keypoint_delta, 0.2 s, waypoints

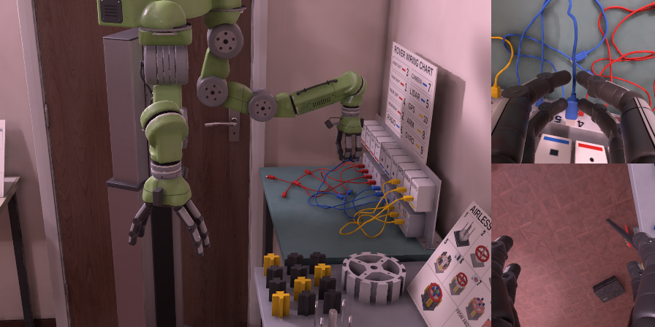R -153 621 1141, 0 100 0, 96 0 -29, 126, tips 18 -74 147, 18 74 147, -18 74 147, -18 -74 147. L 357 758 1998, 0 100 -5, -28 5 96, 4, tips 18 10 146, 18 -10 146, -18 -13 147, -18 13 147. Base. Camera 918, 0 37 93, 100 -1 0

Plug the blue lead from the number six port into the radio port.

R500500500500500499501501500 L533499495502500509499500499t500500500i500500500m500526488r500475488 B500500500
